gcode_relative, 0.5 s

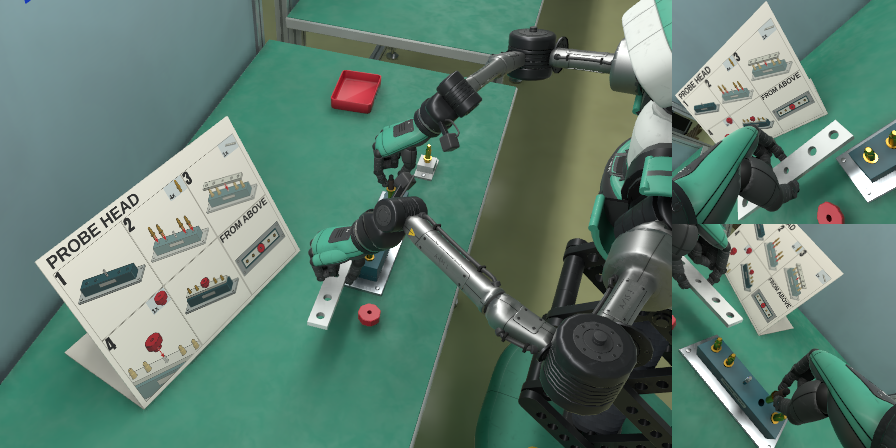R 505 98 118, 0 0 -100, 94 34 0, 0, tips 15 37 124, 16 59 125, 7 45 63, -10 43 56, -22 42 51. L 514 350 109, 0 0 -100, -100 -7 0, 17, tips 17 -24 124, 15 -67 125, 7 -45 63, -10 -43 56, -22 -42 51. Base. Camera 203 1074 1036, 28 -64 -71, -92 -40 0

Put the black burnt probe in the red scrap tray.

T1 G91 G1 X0.7 Y-0.8 Z9.6
T2 G91 G1 X0.0 Y0.0 Z0.0 A0.0 B0.0 C0.0 S1.9
T2 M100 (thumb) -1.0 -0.1 0.0
